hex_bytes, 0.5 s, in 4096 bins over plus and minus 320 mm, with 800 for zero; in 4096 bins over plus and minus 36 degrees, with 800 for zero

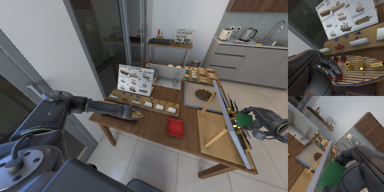R 408 342 211, 12 94 32, 34 -34 88, 45, tips 12 11 105, 20 69 105, 5 69 105, -8 36 47, -18 36 42. L -113 594 429, 4 100 8, 37 6 -93, 26, tips 12 -21 104, 19 -59 106, 6 -59 105, -8 -34 55, -18 -33 50. Base. Camera 1517, 0 69 72, 100 0 0

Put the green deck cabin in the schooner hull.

7F97FE8008008008009F18008008008008008008008008008008008008008008008048057FE800800800AE580080080080080080080080080080080080080080080085182B8D3
